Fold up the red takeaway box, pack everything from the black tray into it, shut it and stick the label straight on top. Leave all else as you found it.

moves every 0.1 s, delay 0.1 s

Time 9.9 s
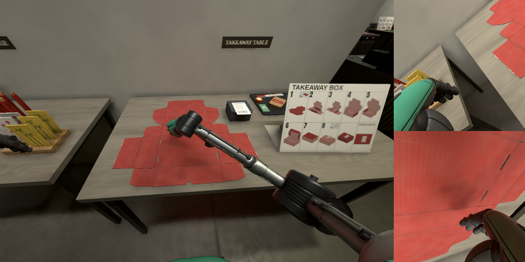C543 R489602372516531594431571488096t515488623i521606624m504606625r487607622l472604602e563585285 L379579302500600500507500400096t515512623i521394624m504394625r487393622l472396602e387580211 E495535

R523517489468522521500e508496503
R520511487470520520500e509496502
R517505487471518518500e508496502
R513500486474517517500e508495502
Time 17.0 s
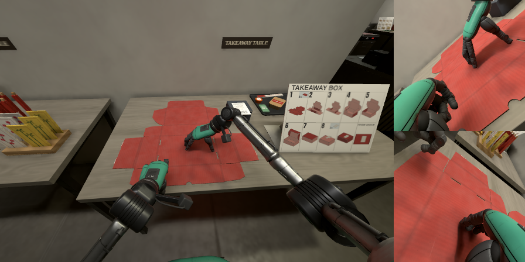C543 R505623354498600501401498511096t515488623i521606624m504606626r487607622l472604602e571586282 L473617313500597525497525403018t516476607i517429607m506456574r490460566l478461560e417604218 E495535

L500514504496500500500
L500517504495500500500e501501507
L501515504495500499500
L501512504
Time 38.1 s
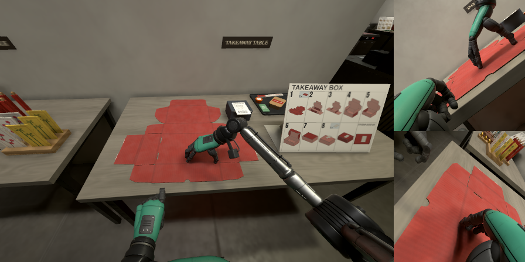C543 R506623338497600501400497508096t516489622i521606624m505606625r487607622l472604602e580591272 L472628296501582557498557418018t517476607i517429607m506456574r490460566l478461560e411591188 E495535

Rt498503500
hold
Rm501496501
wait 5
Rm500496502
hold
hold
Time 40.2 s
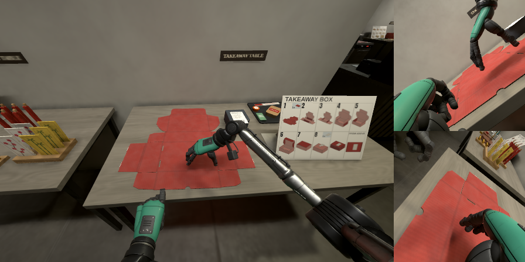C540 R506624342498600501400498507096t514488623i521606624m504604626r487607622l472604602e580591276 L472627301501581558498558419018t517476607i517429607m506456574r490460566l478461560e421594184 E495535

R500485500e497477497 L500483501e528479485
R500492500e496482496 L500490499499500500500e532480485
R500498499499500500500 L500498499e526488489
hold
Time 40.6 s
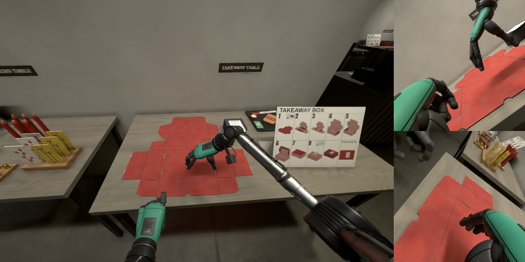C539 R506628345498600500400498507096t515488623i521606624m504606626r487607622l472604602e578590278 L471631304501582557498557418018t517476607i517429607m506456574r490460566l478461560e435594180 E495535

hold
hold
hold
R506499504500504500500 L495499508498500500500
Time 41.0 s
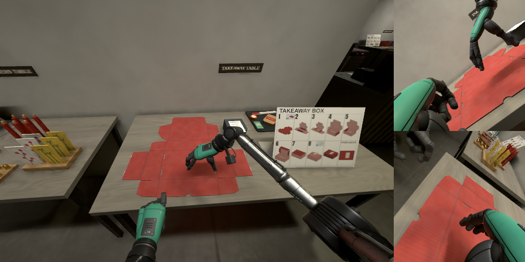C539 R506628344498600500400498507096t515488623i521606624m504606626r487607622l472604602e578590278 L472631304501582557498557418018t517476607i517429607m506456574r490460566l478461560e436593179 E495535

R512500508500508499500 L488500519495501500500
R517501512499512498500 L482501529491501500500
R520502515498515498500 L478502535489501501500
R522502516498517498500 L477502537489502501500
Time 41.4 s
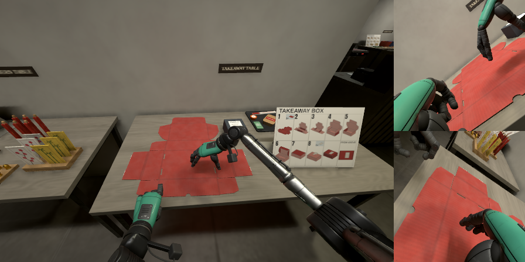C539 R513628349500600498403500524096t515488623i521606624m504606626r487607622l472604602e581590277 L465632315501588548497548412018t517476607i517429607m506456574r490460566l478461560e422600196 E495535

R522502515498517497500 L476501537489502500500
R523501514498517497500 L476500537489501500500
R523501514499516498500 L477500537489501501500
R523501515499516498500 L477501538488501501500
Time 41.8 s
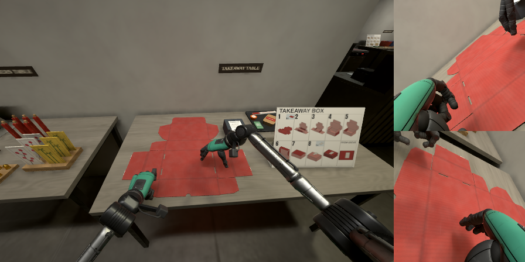C539 R522629355502600495411504545096t515488623i521606624m504606626r487607622l472604602e583589276 L456633329501594535495535406018t517476607i517429607m506456574r490460566l478461560e413602213 E495535

R522501515498517497500 L477501538488501500500
R522501515498517497500 L477501537489501500500
R523501514499516497500 L476501536490501500500
R524501514499516497500 L476501536489501500500
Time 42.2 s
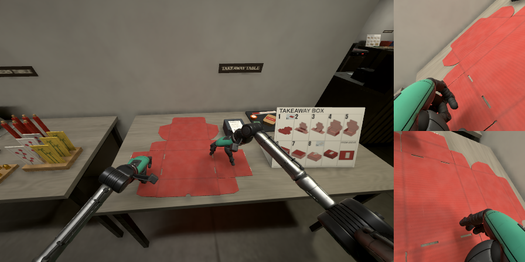C539 R532630361505600492425509566096t515488623i521606624m504606626r487607622l472604602e585588276 L445634345501598518493518402018t517476607i517429607m506456574r490460566l478461560e407600233 E495535

R524500515498517498500 L477501537489501501500
R523501515498517498500 L478502538490501501500
R522502515499516497500 L478502539490501500500
R522501515499516497500 L477502539489501501500
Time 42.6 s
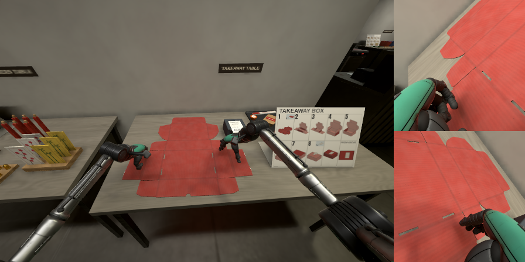C539 R544631368506599487447514584096t515488623i521606624m504606626r487607622l472604602e586587277 L434636363500600498491498400018t517476607i517429607m506456574r490460566l478461560e409593258 E495535

R522501515498516497500 L478502539490501501500
R522504515498514498500 L479503535491501501500
R520507515499511498500 L481506530493501501500
R517512515500506499500 L484512524496500501500
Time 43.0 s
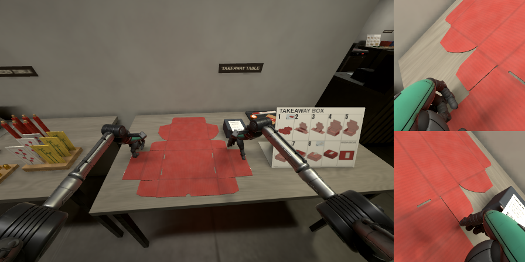C539 R552632374505598483465517592096t515488623i521606624m504606626r487607622l472604602e585585279 L426637376499599485489485402018t517476607i517429607m506456574r490460566l478461560e415584274 E495535

R513515515 L487517517
R510515512 L491518512501500501500
R506513508 L494516508
R503511503 L497513504
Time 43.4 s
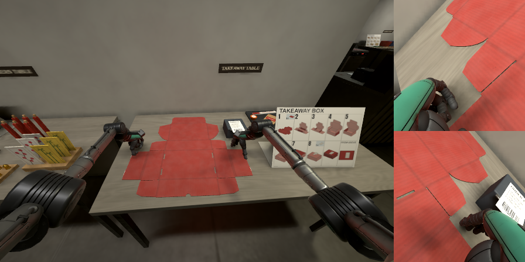C539 R557638379505598483468518593096t515488623i521606624m504606626r487607622l472604602e581584283 L421644383499598482489482402018t517476607i517429607m506456574r490460566l478461560e424573286 E495535

R501508500 L499509501
R500505500 L500506500e505495504
R500503500 L500504500
L500502500
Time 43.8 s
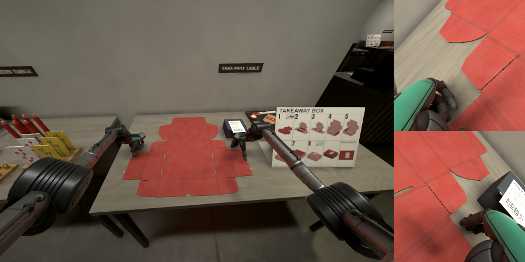C539 R558641380505599484468517593096t515488623i521606624m504606625r487607622l472604602e580584284 L421647384498598483489483402018t517476607i517429607m506456574r490460566l478461560e429567291 E495535

R500503499
hold
R500502499
Rm500502500
R500502497 L500500499
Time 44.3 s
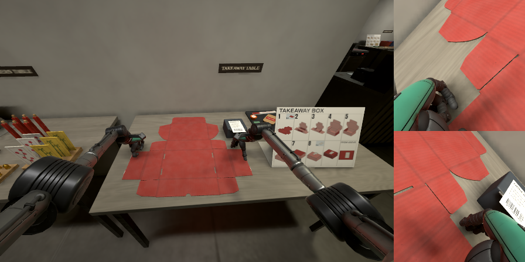C539 R558641380505599485468516593096t515488623i521606624m504605625r487607622l472604602e580584284 L421647384498599483489483402018t517476607i517429607m506456574r490460566l478461560e428567291 E495535

R500502494 L500500495
R500502490m501501500 L500501491
R501502488 L500501488
R501502487 L500501487i500500501
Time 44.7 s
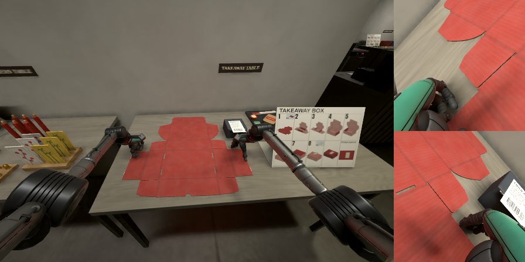C539 R558641378505599485468516593096t515488623i521606624m504609625r487607622l472604602e583586280 L421648381498599483489483402018t517476607i517429607m506456574r490460566l478461560e422576284 E495535

R501501487m501497500 L500501486
R501501487 L501501486
R501501488m500496501 L501502486
R501501488 L500502486
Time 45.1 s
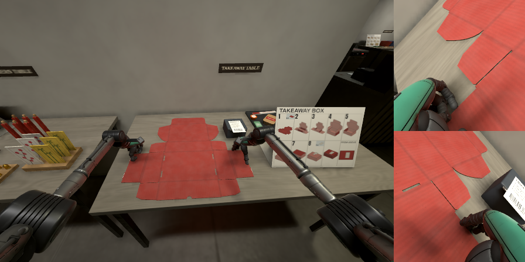C539 R558641373505599484468516593096t515488623i521606624m505608624r487607622l472604602e586587276 L421647376498599484489483402019t517476607i517429608m506456574r490460566l478461560e417583277 E495535

R501501487m500497501 L500502486
R500501487m500497501 L500502485i500501500
R500501488 L501502485
R501501488m500497501 L501502486
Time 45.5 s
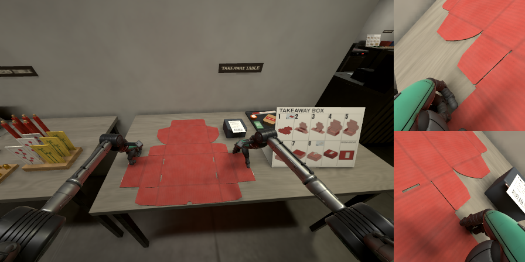C539 R558641368505599485468516593096t515488623i521606624m504607625r487607622l472604602e588588273 L421647371498599484489484402019t517476607i517429608m506456574r490460566l478461560e414586272 E495535

R501502487 L501501486
R501502487 L501501487
R501502487 L501501487
R501502487 L501501487
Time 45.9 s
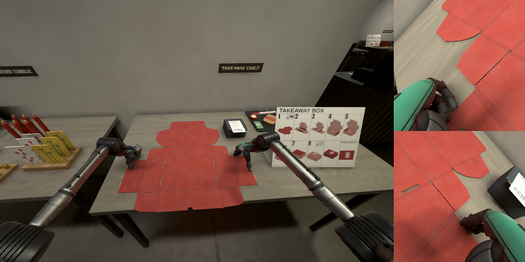C539 R559641363505599485468516593096t515488623i521606624m504606625r487607622l472604602e592590268 L422647364498599484489484402018t517477607i517429607m506456574r490460566l478461560e410589265 E495535

R501502488 L501501486
R501502488 L501501487i500501501
R501501487 L501501487
R501501487 L500501487i499501501
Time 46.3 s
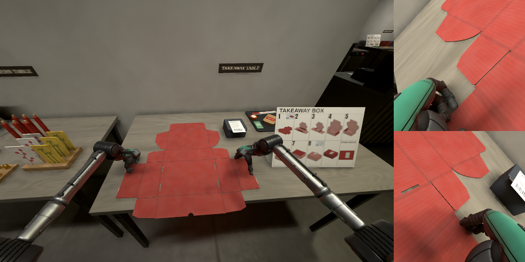C539 R559641358505599485468516593096t515488623i521606624m504606625r487607622l472604602e595590264 L422647359498599484489484402018t517477607i517430608m506456574r490460566l478461560e407591259 E495535

R501502487 L500501487
R501502488m500498500 L500502487
R500501488 L500502486i499500500
R501501488 L500502486
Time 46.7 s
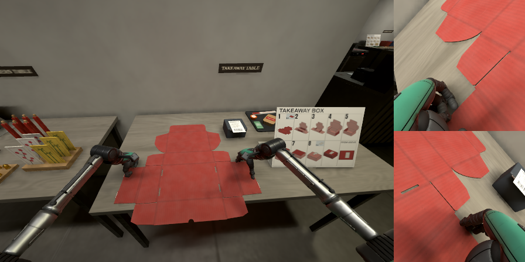C539 R559641353505599485468516593096t515488623i521606624m504606625r487607622l472604602e597590260 L422647354498599484489484402018t517476607i517430608m506456574r490460566l478461560e405592255 E495535

R501501488 L500502486i500500499
R501501488 L500502487
R501501488 L500502487
R501501490 L500502490
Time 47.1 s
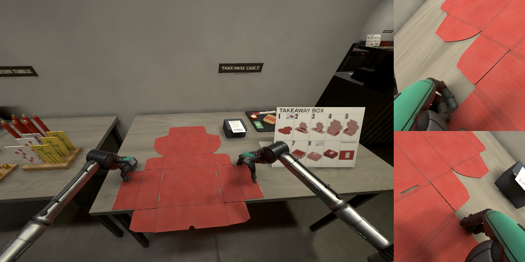C539 R559641348505599484468516593096t515488623i521606624m504606625r487607622l472604602e599590257 L423647348498599484489483402018t517476607i517430607m506456574r490460566l478461560e402593250 E495535

R500501493 L500502493
L500502496
Rm500499501
R500501499
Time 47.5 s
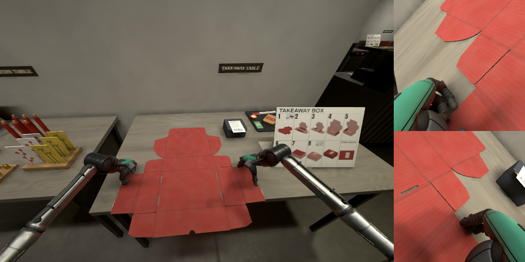C539 R559641346505599484468517593096t515488623i521606624m504606625r487607622l472604602e601589254 L423648345498599484489483402018t517476607i517429607m506456574r490460566l478461560e401593247 E495535

Rm500500501
R500500499 L499500500500500500500
R501493499501498500500 L499492500503501499500i500501501
R500486500503494501500m500499500 L500483499507502499500
R495483499504491502500m500500499 L503478492511503499500
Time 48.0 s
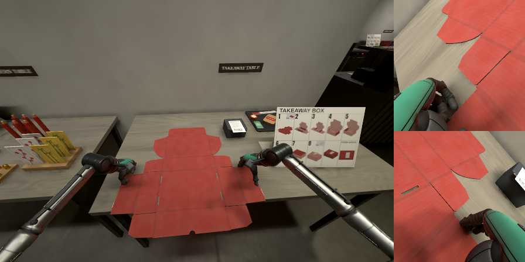C539 R560639345505599486466515593096t515488623i521606624m504606626r487607622l472604602e602589254 L423645344499599487488487402018t517476607i517430608m506456574r490460566l478461560e400593246 E495535

R488484497504488502500 L508480482513503498500i500499500
R482490495503486502500 L514487472513503497500
R476496494502486502500 L518494465513503497500
R474500493501486502500 L520497462513502497500
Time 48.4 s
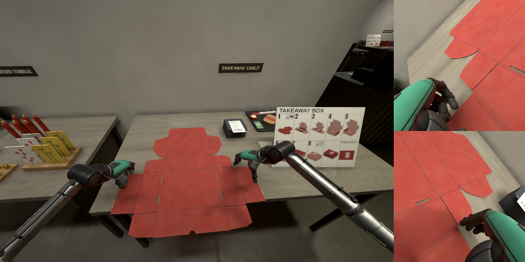C539 R553634344505600492449509585096t515488623i521606624m504606625r487607622l472604602e604587254 L427638336502600506484506402018t517476607i517429608m506456574r490460566l478461560e395591232 E495535

R474501493501485502500 L521498461512502497500
R475501493501485501500 L521499461512503498500
R474500494501486501500 L522499461513503498500
R474500493501486502500 L523499460513502497500
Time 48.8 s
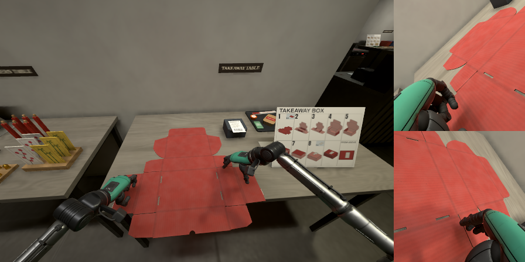C539 R540634341504600495429507570096t515488623i521606624m504606625r487607622l472604602e600589257 L437637318506596527480528406018t517476607i517429608m506456574r490460566l478461560e396589204 E495535

R475500493501485502500 L523500460513502497500
R474501493500485502500 L523500460512502498500
R474501495501486502500 L525501462512502498500
R474501494501486501500 L529505468510502498500
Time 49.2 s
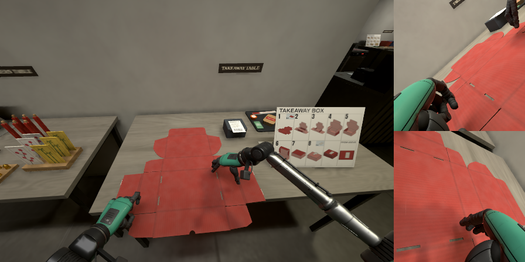C539 R529635339503600497415504553096t515488623i521606624m504606625r487607622l472604602e596590261 L448636301511589544479546414018t517476607i517429608m506456574r490460566l478461560e409585182 E495535

R473501493501485501500 L533509474508502498500
R473501494501485502500 L535510476507502498500
R474500494501486502500 L534510477506502498500
R475500493501486501500 L529512483504502498500
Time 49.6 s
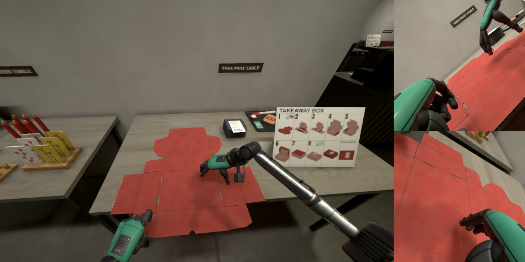C539 R517635336501600499405502532096t515488623i521606624m504606625r487607622l472604602e591592265 L462640291515583553478555420018t517476607i517429608m506456574r490460566l478461560e425583171 E495535

R475501492501486501500 L522515490503501499500
R480506494501489502500 L516517496
R486512497500492502500 L513517501
R490514499500493502500 L510514505
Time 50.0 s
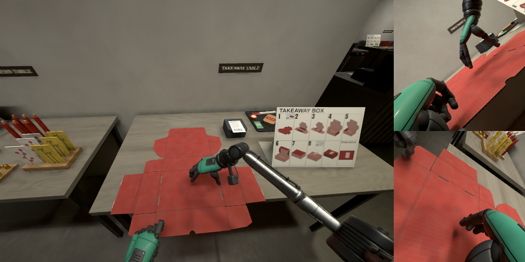C539 R508638334499600500401500516096t515488623i521606624m504606625r487607622l472604602e586593268 L471647288516582556478558422018t517476607i517429608m506456574r490460566l478461560e433585171 E495535

R493513500500495501500 L507510508
R496510499 L504506512
R499507499 L503502514
R501507500 L502500514
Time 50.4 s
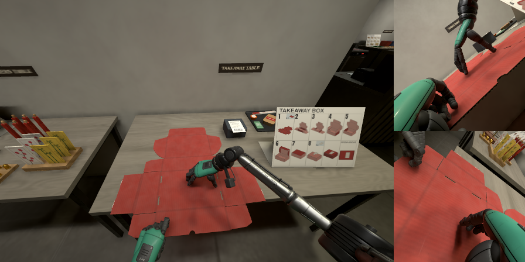C539 R506643333499600500401499511096t515488623i521606624m504606625r487607622l472604602e583594269 L473650293516582556477558422018t517476607i517429608m506456574r490460566l478461560e435590175 E495535

R501506501 L501498513
R501505500 L501497510
R501505500500500500500 L500498507
R501505500m500501501 L500499504
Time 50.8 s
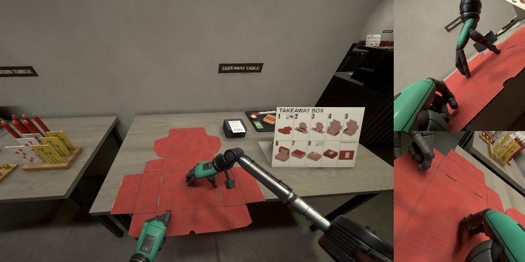C539 R506644334497600500401497511096t515488623i521606624m504606625r487607622l472604602e583595269 L473649298516582555477558421018t517476607i517429608m506456574r490460566l478461560e434592179 E495535

hold
hold
Rm499501501 L500497500
L500494500
Rm499502501 L500491500
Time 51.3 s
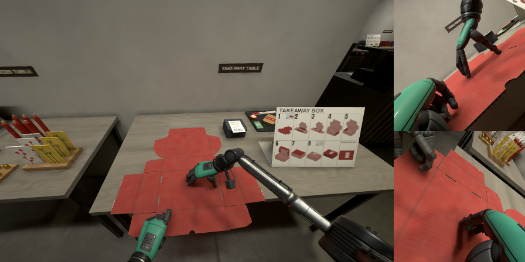C539 R506644334497600501401497511096t515487623i521606624m505606625r487607622l472604602e583595269 L473648298516582555478558422018t517476607i517429608m506456574r490460566l478461560e434592179 E495535

L500489500
L500488501
L500488502
L500487503
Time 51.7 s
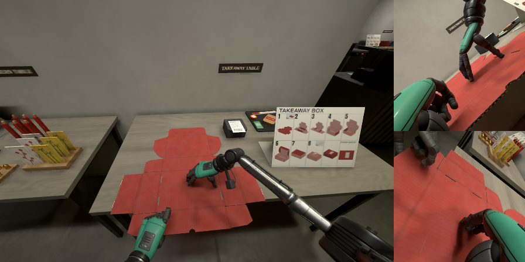C539 R506643334497600501401497511096t515487623i521606624m504606626r487607622l472604602e583595268 L473644298516582556477558422020t517478608i517429608m506456574r490460566l478461560e433591177 E495535

Rt500501500 L500487504t499499498
Rm498503500 L500487505
L500487506t499498497
L500488507t500497497
